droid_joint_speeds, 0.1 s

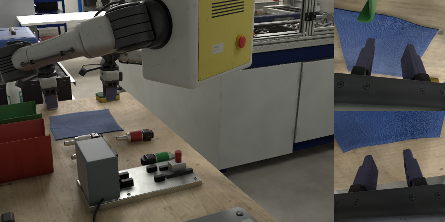R joints 48 25 -61 101 -127 100 1, 488 -88 103, 3 4 -100, 87 -49 0, 45. L joints 72 22 -87 73 77 -80 113, 597 103 102, -3 -4 -100, 87 -49 -1, 45. Torso joints 488. Base. Camera -672 941 604, 61 -72 -35, -77 -64 -2

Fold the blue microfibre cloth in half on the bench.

[0.02, 0.00, 0.00, 0.02, 0.02, 0.02, 0.02, 0.52, 0.01, 0.02, 0.02, 0.04, 0.00, -0.03, 0.01, 0.52, -0.082, 0.000, 0.000, 0.00]
